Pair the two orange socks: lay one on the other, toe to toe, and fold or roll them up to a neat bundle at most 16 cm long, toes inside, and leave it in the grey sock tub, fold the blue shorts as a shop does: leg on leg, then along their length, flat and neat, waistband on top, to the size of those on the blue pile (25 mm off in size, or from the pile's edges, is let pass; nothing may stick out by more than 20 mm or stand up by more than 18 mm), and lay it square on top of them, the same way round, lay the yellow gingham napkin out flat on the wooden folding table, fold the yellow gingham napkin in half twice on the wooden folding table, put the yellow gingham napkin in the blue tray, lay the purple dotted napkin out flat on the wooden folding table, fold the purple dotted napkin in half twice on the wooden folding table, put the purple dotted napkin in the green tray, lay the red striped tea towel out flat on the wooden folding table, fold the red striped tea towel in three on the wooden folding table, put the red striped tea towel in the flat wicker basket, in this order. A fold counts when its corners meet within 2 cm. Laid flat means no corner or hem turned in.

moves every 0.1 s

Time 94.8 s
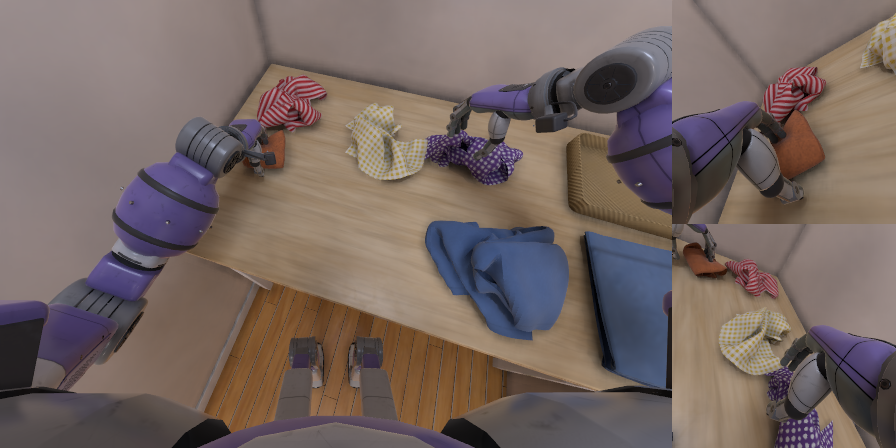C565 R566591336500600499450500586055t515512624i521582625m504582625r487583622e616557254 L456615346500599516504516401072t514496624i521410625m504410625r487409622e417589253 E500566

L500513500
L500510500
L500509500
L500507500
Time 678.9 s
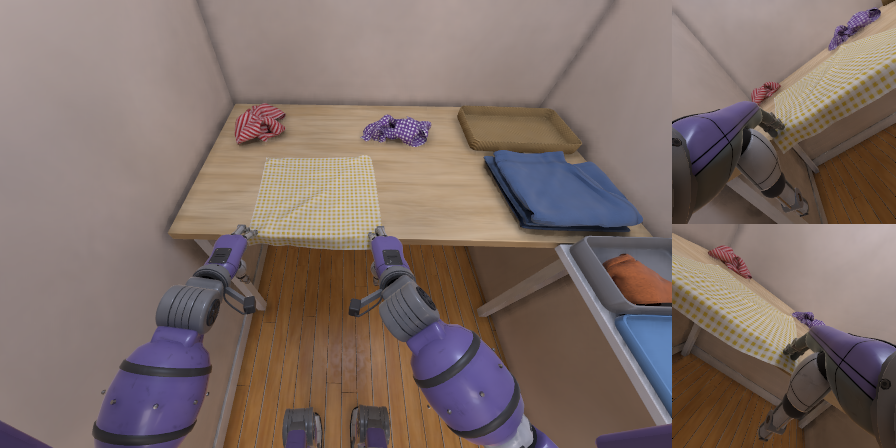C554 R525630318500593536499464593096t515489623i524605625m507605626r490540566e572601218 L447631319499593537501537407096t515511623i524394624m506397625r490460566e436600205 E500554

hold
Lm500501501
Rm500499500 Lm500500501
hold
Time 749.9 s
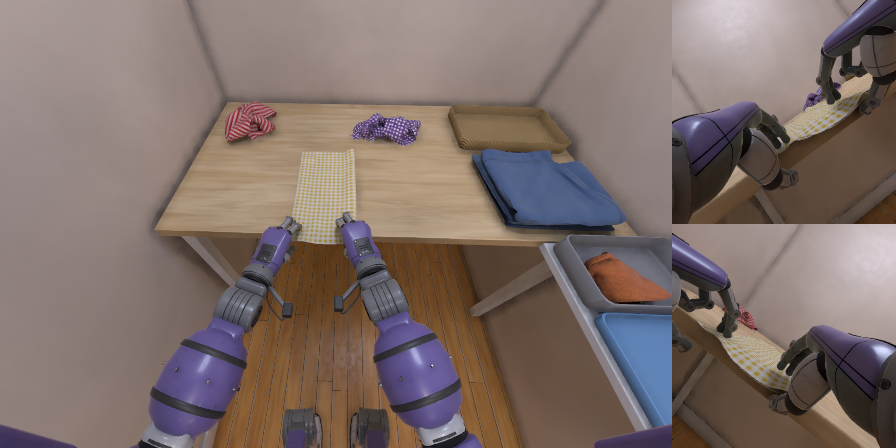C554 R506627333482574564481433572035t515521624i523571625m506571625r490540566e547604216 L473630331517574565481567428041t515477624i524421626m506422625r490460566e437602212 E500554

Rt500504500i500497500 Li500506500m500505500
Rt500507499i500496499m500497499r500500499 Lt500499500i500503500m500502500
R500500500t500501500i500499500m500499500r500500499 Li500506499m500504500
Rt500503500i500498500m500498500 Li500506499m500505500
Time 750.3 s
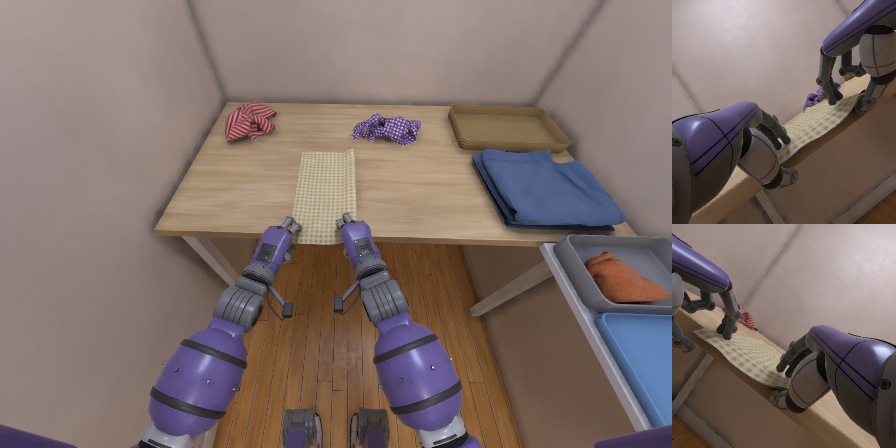C554 R506627332482574564481433572028t515525624i524568625m506569625r490540565e547604215 L473630331517574565481567428036t515476624i524426625m506425625r490460566e437602212 E500554

Rt500498500i500501500m500501500r500500501
Rt500499500i500501500m500501500 Lm500505500
Lt500495499i499502500m500503499
Rm500499500 Lt500501500i500501500m500502500
R500499500t500506500i500494500m500494500 L500500500t500496500i500506500m500507500
R500498498t500511500i500489500m500489500 L500497500t500491501i500512500m500512500
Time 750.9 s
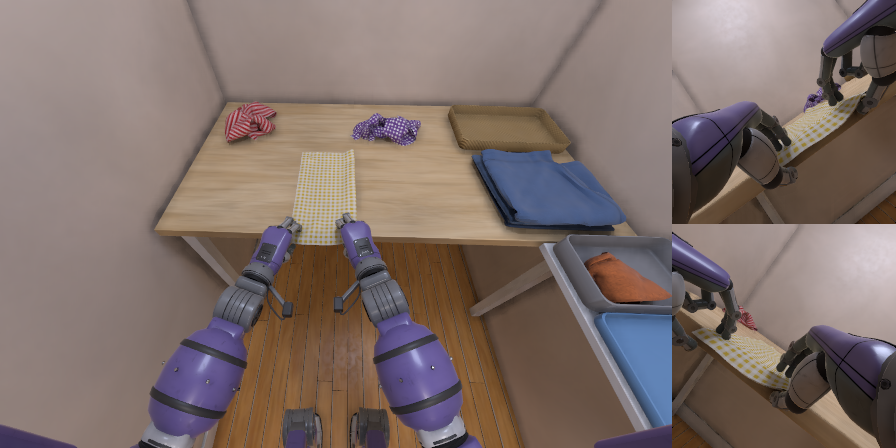C554 R506626332482574564481433572026t515526624i524568625m506567625r490540566e547604215 L473629331517574565481567429031t515474624i524429625m507428626r490460566e437602212 E500554

R500498497t500504500i500498500m500499500r500500499 L501496501i500512500m500513499
R500498497t500499500i500499500m500499500 L501496501t500497499i499503499m500504498
R500498498t500502500i500497500m500497500 L501496500t501489496i499507498m499508497r500499498
R500498498 L500494501t502482493i498510497m499511496r500500497
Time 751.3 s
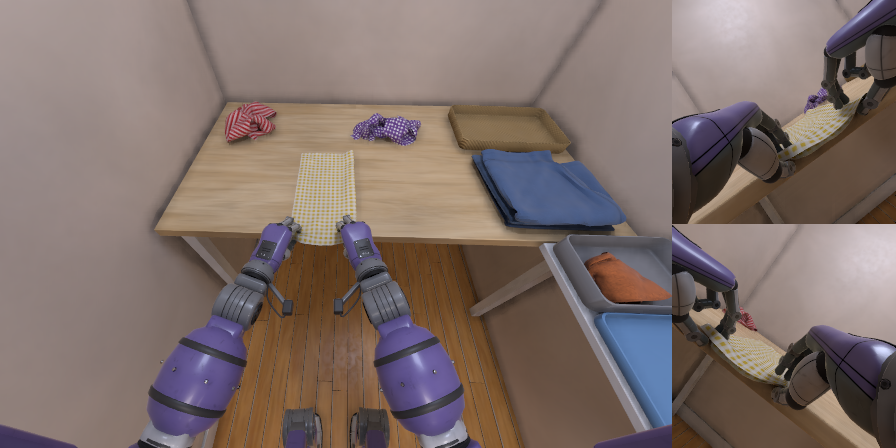C554 R506626331482574564481433572016t515531624i524562625m506562625r490540566e547604214 L474627331517574565481567428011t516464623i524438625m506438624r490460565e437602213 E500554

R500498498t500504500r500500501 L500495501t502482494i499511497r500500497
Rt500504499i500497499m500498499 Li499507498r500500497
Rt501511497i499494498m500494498r500500498 Lr500500497
Rt501515495i499492498m500492497r500500497 Lt501490496r500500497
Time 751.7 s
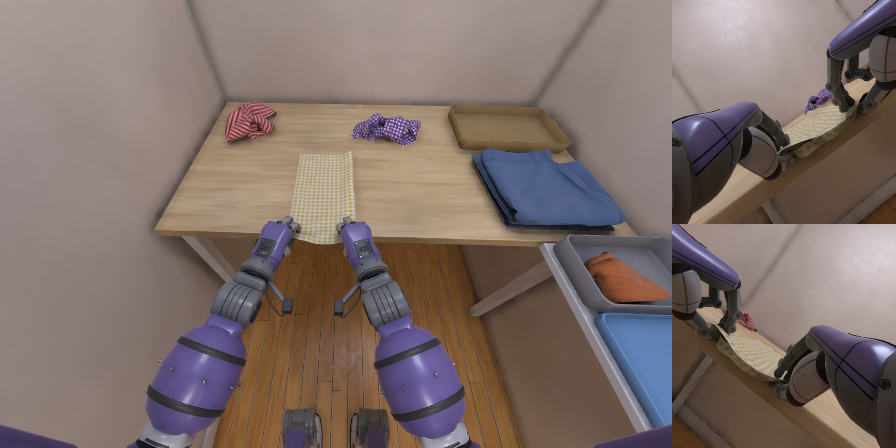C554 R506625331482574564481433572003t516538623i523556624m506557624r490540566e547604213 L474626331517574565481567428000t516457622i523442624m506443624r490460561e437602213 E500554

Rt501511496m500495498r500500497 Lt500492497i499506498m500505498r500499497
Rt500507498i499496499r500500497 Lt500493498i499505499m500504499r500499497
Rt500508497i499495498m499497499r500500497 Lt500492497i499506498m500505498
Rt501514495i499493498m499494498r500500497 L500500500t501488495i499508497m500507497r500499498
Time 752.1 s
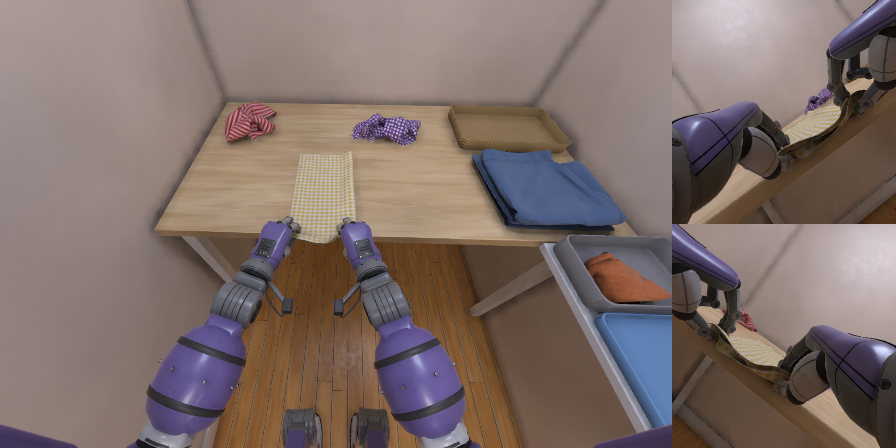C554 R506625331482574565481433572000t516540623i523555625m506555624r490540561e547604213 L474626331517574565481567428000t516457622i523442625m506443624r490459557e437602213 E500554

R500500500i499492497m499493497r500500497 L500499500
R500499500t501515494r500501497 Lm499507497r500499499
Ri498492497m500493497 Lr500499499
Rr500501498 Lt501487495
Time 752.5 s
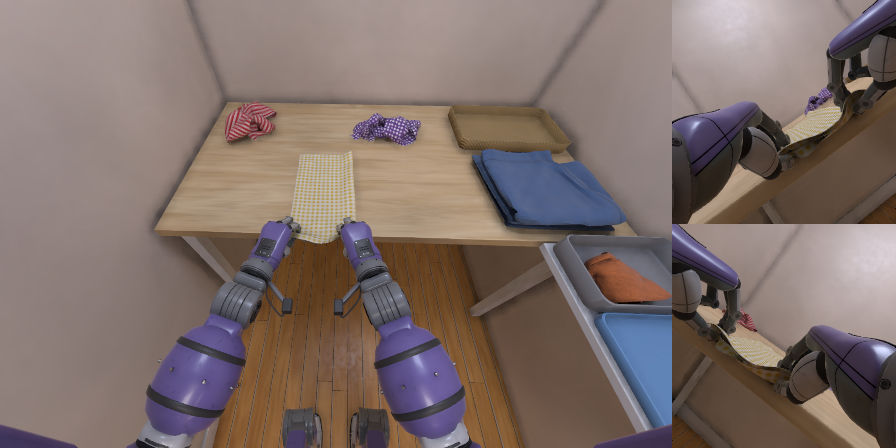C554 R506625331482574564481433572000t516540623i524555625m506554624r490541557e547604213 L474626331517574565481567428000t516457622i524443625m506443624r490457556e437602213 E500554

Rr500501498
Ri498491497 Lm500507497
Rr500501499
Rt501516494m499493497 Li498509497
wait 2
Lm499508497
Ri499490496m500492496
hold
L500500500t501486494
Rt501517493
hold
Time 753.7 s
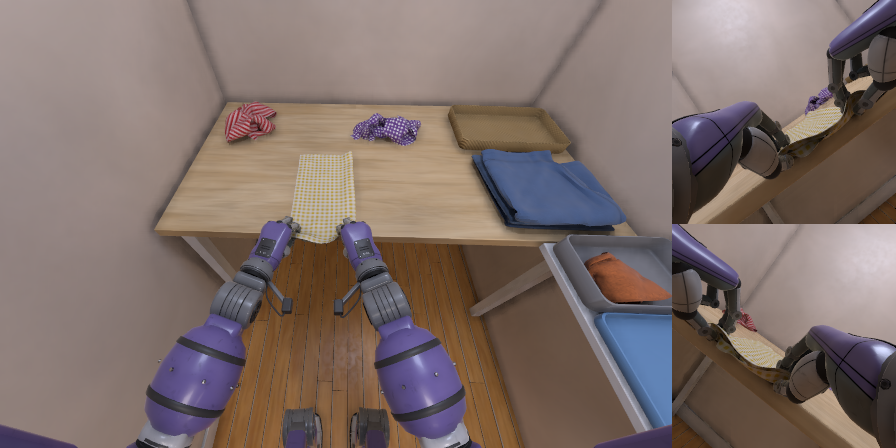C554 R506625331482574565481433572000t516540623i525554625m506554624r490543556e547604213 L474626331517574565481567428000t516457622i523443625m506444625r490457555e437602213 E500554

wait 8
L499502498t501490496i499506498m500504497r500500501
L498504495t499507501i500493501m501491500r500501505
L498506493t499526502i500478501m501478501r500502508
L498506493t499533502i500478501m500474501r500500507
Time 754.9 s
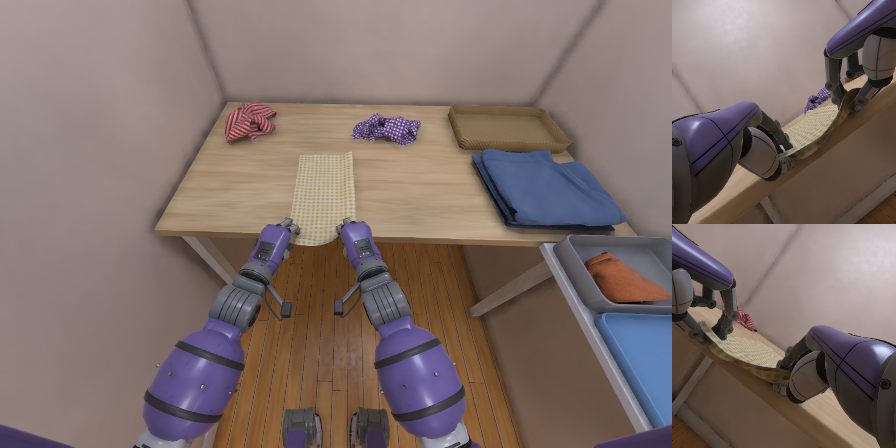C554 R506625331482574564481433572000t516540623i525554625m506554624r490543556e547604213 L473627330517574565481567428018t515466624i524434626m506434625r490458560e436602211 E500554

L498505494i500482500r500501505
L498505494r500501503
Li500496499m500498500
L500501499
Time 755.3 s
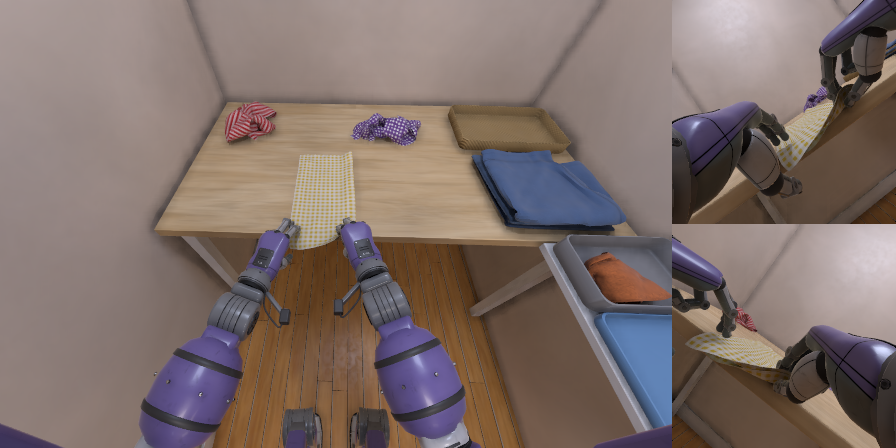C554 R506625331482574564481433572000t516540623i525554625m506554624r490543556e547604213 L472629327517574565481567428060t515491624i524416626m506416625r490460566e436601209 E500554

hold
hold
L500503503
L500506506
L500508505
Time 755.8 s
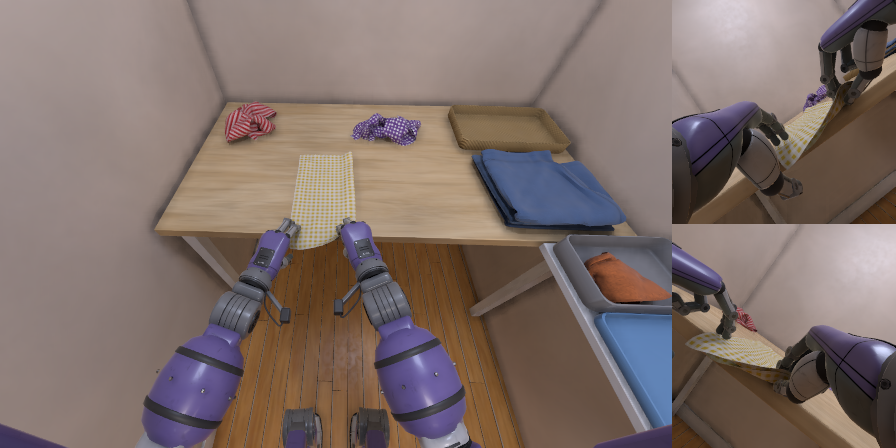C554 R506625331482574565481433572000t516540623i525554625m506554624r490543556e547604213 L472630329517574565481567428061t515491624i524416625m506416625r490460566e436602210 E500554

L500508503
L500506503
L500504505
L500504507
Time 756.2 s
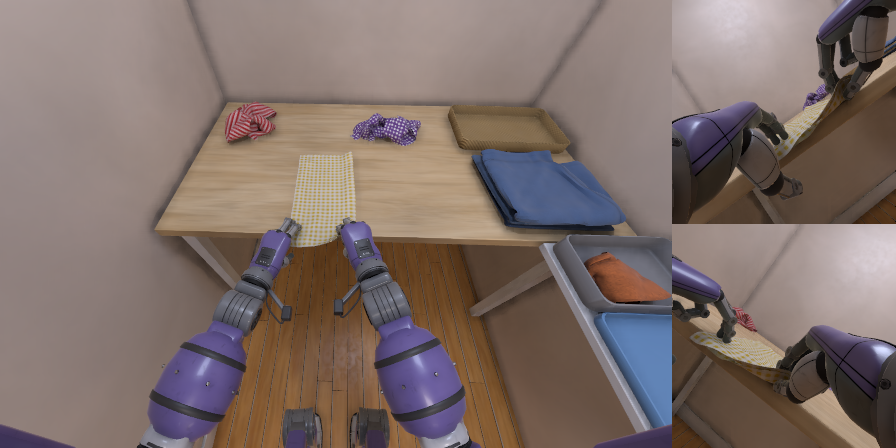C554 R506625331482574565481433572000t516540623i525554625m506554624r490543556e547604214 L472632330517574565481568429062t515491624i524414625m506414625r490460566e437602212 E500554

L499503509
L499503509i500502501m500502500
L500503508
L500503505i500503501m500503500
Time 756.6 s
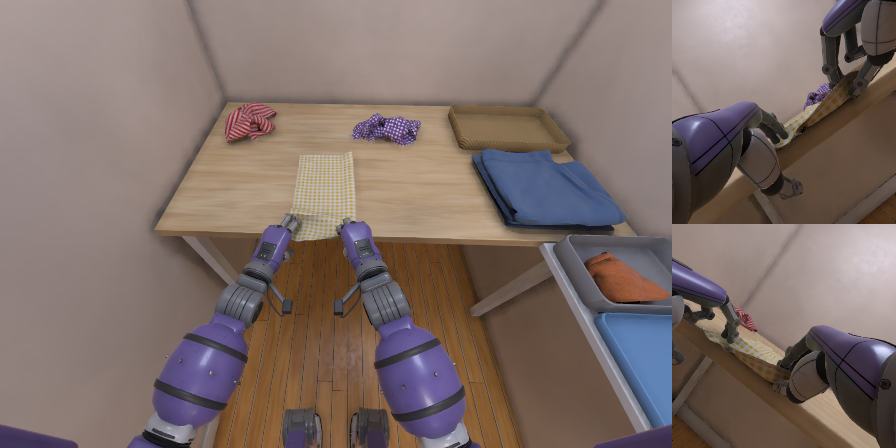C554 R506625331482574565481433572000t516540623i525554625m506554624r490543556e547604214 L472632334517573566481568429062t515491624i524414626m506414625r490460566e437603215 E500554

hold
Li500504500m500503500
hold
Lt500497500i500502500m500504500
L500502500t500492500i500506500m500509500
L500501500t500488500i500511500m500512500
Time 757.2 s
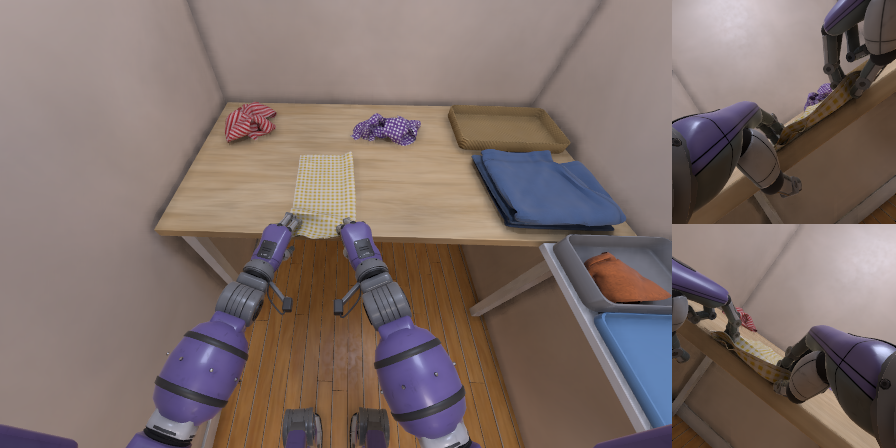C554 R506625331482574565481433572000t516540623i525554625m507554624r490543556e547604213 L472631334517573566482568429055t515486624i524416626m507417626r490460566e437603216 E500554

L501500499i499511500m499500500
L501500498t500497500i499510499m500498499
L501500498t500502500i499502499m500502499
L501500499t500497499i500503499m500507499r500500499
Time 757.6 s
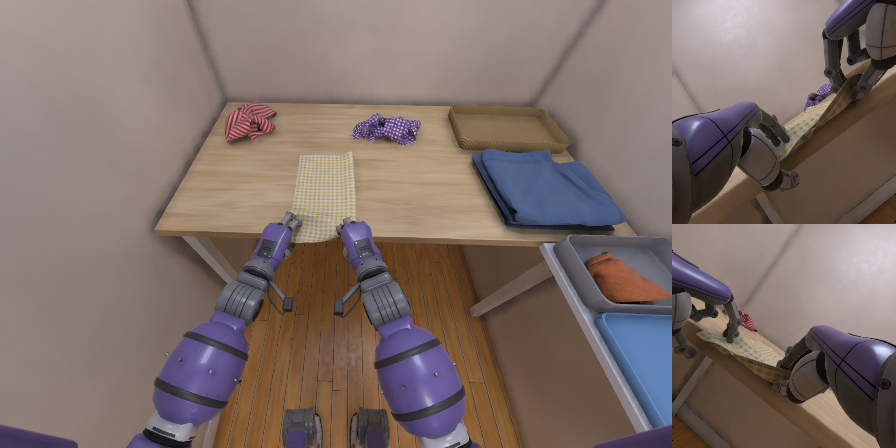C554 R506625331482574564481433572000t516540623i525554625m507554624r490543556e547604213 L473631334517574565482567429046t515481624i524421625m506419625r490460566e437603215 E500554

Lt500499500i500503500m500502500r500500501
Lt500498500i500505500m500504500r500500501
Li500505500m500504500
Li500505500m500505500
Li500505500m500505500
Lt500496500i500503500m500502500r500500499
L500501499t500501500i500502500
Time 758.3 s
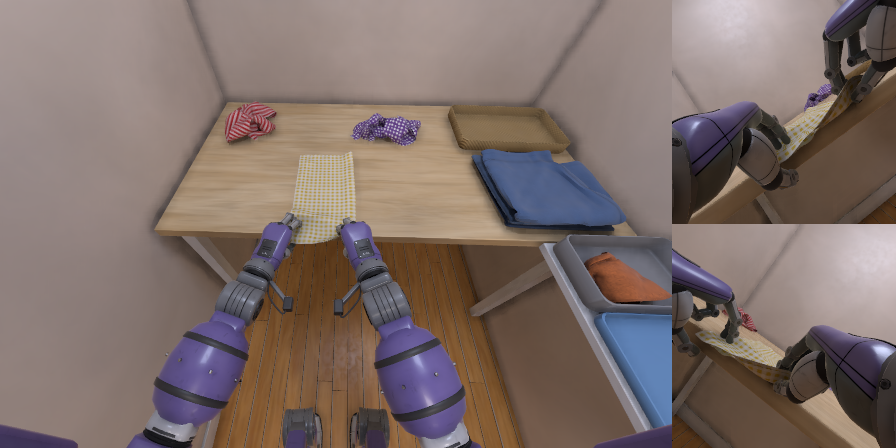C554 R506625331482574564481433572000t516540623i525554625m507554624r490543556e547604213 L473630334517574565482568429038t515477624i524424626m506424626r490460566e437603215 E500554

L501501499t500496500i500506500m500506500
L502500500
L502499500i500507499r500500501
L502499500t500498500i500507499m500507499
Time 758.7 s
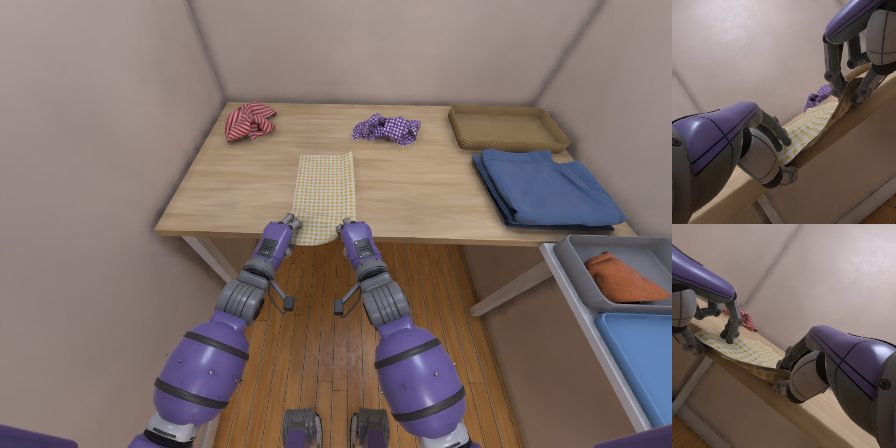C554 R506625331482574564481433572000t516540623i525554625m507554624r490543556e547604213 L473629334517574565482567429031t515474624i524429626m507428626r490460566e437603215 E500554

Li499503499m500503499
Lt500492498i499506499m500505498r500500498
Lt500499500i500503500m500504500r500500499
Lt500496499i500503500m500504499
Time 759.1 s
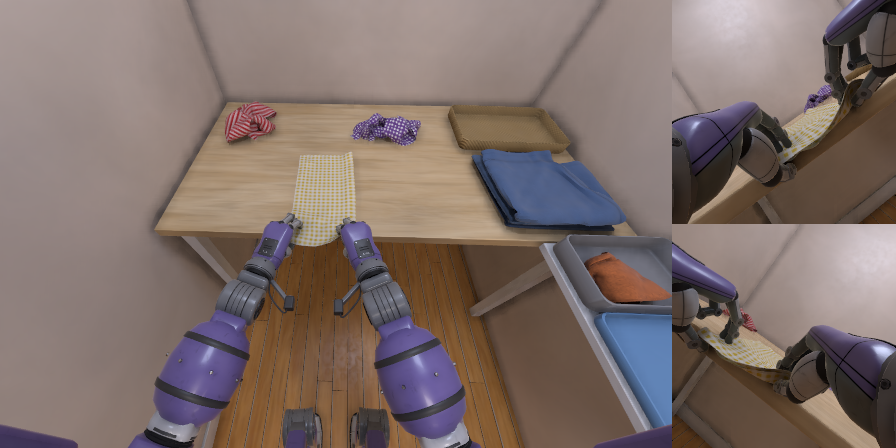C554 R506625331482574565481433572000t516540623i525554625m507554624r490543556e547604213 L474629334517574565482568429024t515470624i524432625m507431625r490460565e437603215 E500554

Lt501490497i499507498m499507498r500500497
Lt501484495i499510498m499510497
L500502499t501487496i499509498r500500497
L500502498t500495499i500504499m500505499r500500497
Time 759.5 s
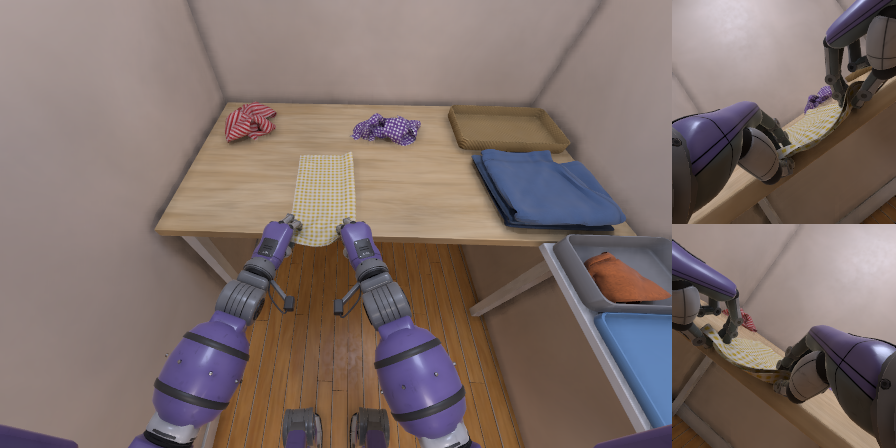C554 R506625331482574565481433572000t516540623i525554625m507554624r490543556e547604214 L474628334517574565482568429011t516462621i523436624m506435624r490460562e437603215 E500554

L500502498t499502501i500501500m500502500
L500501498r500499498
Lr500499500
Lt500499500i500503499m500504499
Lt500497499
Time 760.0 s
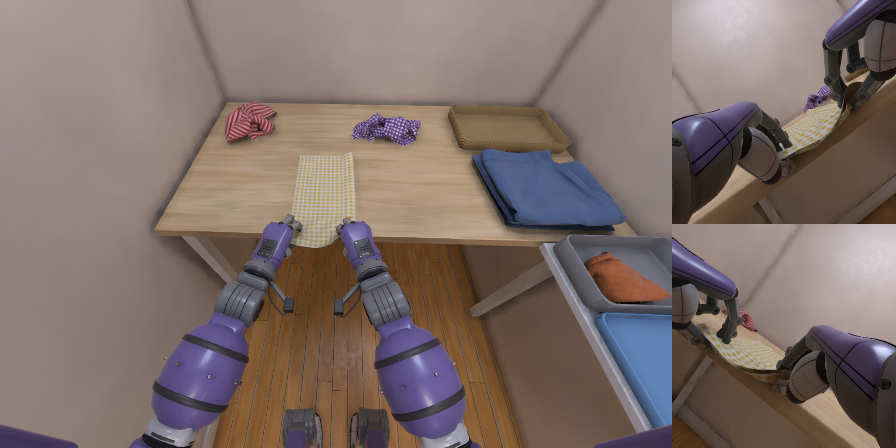C554 R506625331482574564481433572000t516540623i525554625m507554624r490543556e547604213 L474628333517574565482567428013t516463622i524436625m506435625r490458560e437602214 E500554

Lt500496499i499504499m500505499
Lt500496499r500500499
Lt501496499i499504499m500505498
Lt501496499i500505499m500506498
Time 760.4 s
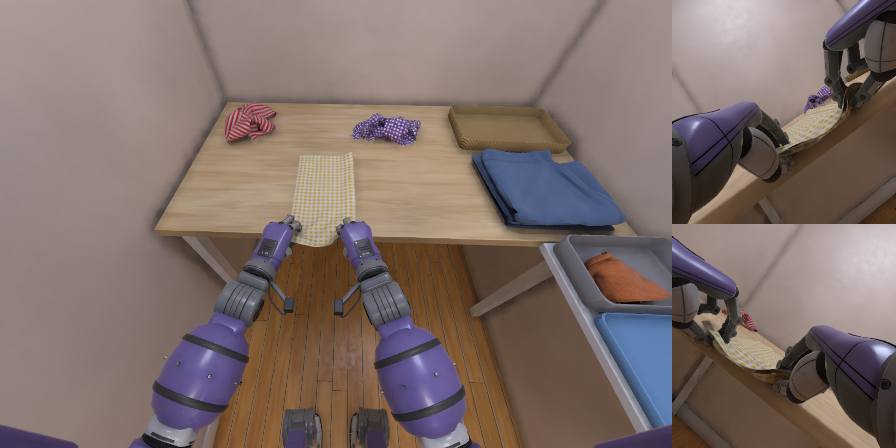C554 R506625331482574564481433572000t516540623i525554625m506554624r490543556e547604213 L474628333517574565482567429007t516459621i523438624m506436624r490458559e437602214 E500554

Lr500499499
Lt500503501i500501500m500502500
Li500501500m500502500r500500501
hold
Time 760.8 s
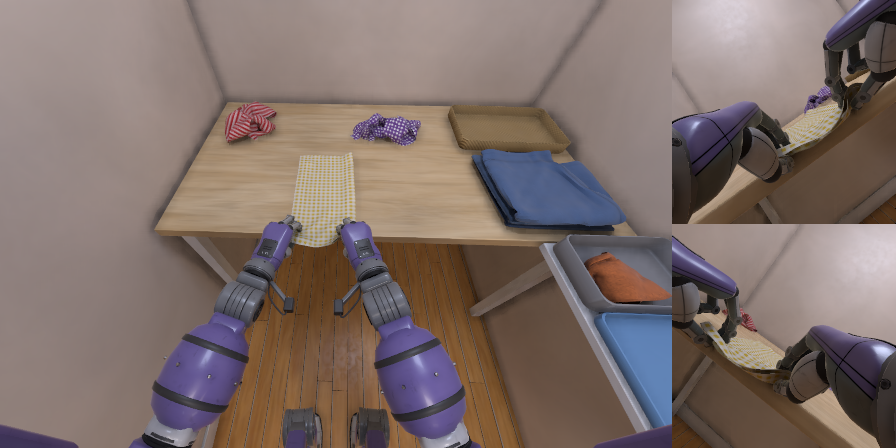C554 R506625331482574564481433572000t516540623i525554625m507554624r490543556e547604213 L474628333517574565482568429009t516461622i523438625m506437625r490458560e437602214 E500554

Lt500500501i500502500
Lt500498500m500504499r500500499
L500502500t500497499i500504499
L500500500t500495499i499505499m500506499
L501499500t500495498m500506498
L501498500t500501500i500502499m500503499
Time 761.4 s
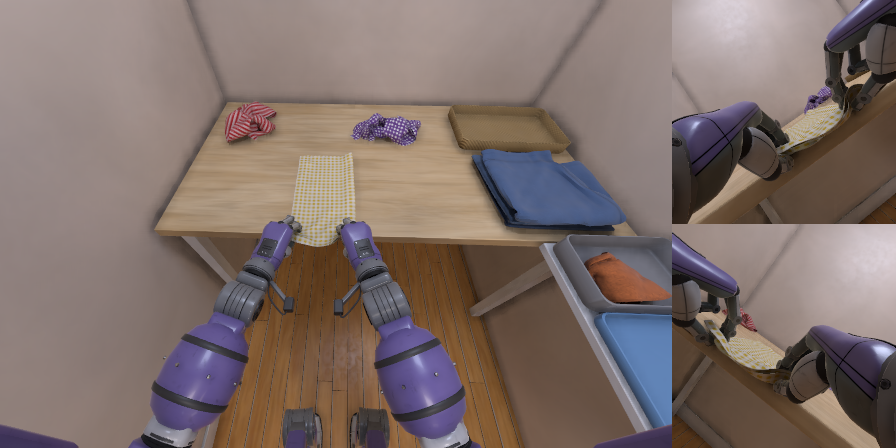C554 R506625331482574564481433572000t516540623i525554625m506554624r490543556e547604213 L474627333517574565481567428004t516459622i523440625m506439625r490458559e437602214 E500554

L500497500t499500500i500501500r500500501
L500496500i500501500r500501502
L500496500t500499500i500501500m500502500
L501496500t500498500i500502500r500500499
